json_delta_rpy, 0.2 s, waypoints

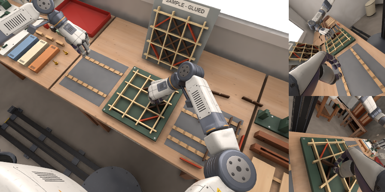R 543 -43 43, -1 10 -99, -63 77 9, 0, tips 14 38 124, 16 54 125, 6 44 67, -9 40 59, -20 39 54. L 550 349 138, 0 0 -100, -2 100 0, 17, tips 15 -31 124, 24 -62 125, 6 -62 125, -10 -40 66, -21 -39 59. Camera 262 -197 740, 36 27 -89, 52 -85 -5

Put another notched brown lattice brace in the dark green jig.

{"right": {"position": {"x": 0.6, "y": 1.0, "z": -2.1}, "rotation": {"roll": -1.2, "pitch": 1.1, "yaw": 0.3}, "thumb": {"thumb_x": 2.2, "thumb_y": 9.9, "thumb_z": -3.5}, "index": {"index_x": 2.1, "index_y": -10.1, "index_z": -3.3}, "middle": {"middle_x": -0.1, "middle_y": -0.1, "middle_z": -0.2}, "ring": {"ring_x": -0.2, "ring_y": 0.3, "ring_z": -0.4}, "little": {"little_x": 0.4, "little_y": 0.5, "little_z": 0.2}}, "left": {"thumb": {"thumb_x": 0.0, "thumb_y": -0.1, "thumb_z": 0.0}, "index": {"index_x": 0.0, "index_y": -0.3, "index_z": 0.2}, "middle": {"middle_x": 0.0, "middle_y": 0.1, "middle_z": 0.0}, "little": {"little_x": 0.4, "little_y": 0.1, "little_z": -0.5}}}
